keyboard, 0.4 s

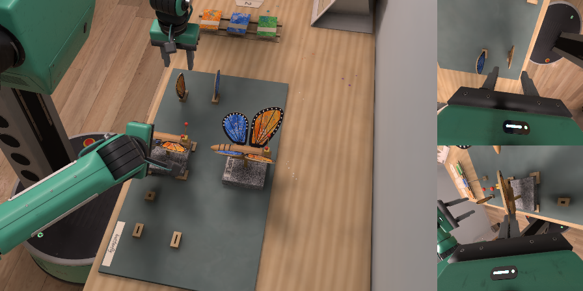R -167 875 668, 12 71 70, -16 71 -69, 2. L -114 868 922, 1 100 6, -98 0 19, 50. Camera 1015, -1 80 60, 100 1 0

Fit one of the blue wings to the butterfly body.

R> f1 w2 x2
